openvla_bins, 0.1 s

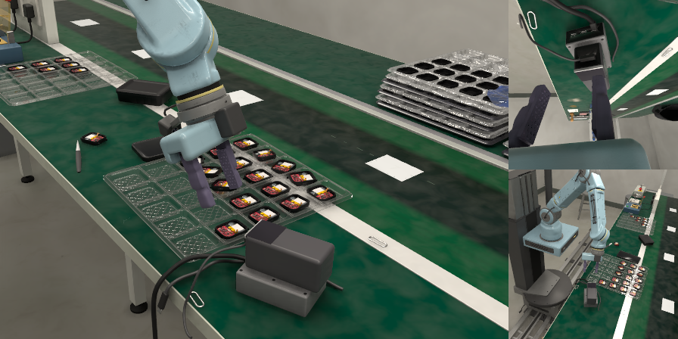R -30 14 729, 32 92 21, 52 -36 77, 50. Camera 484, 2 -88 -47

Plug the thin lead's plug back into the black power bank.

done
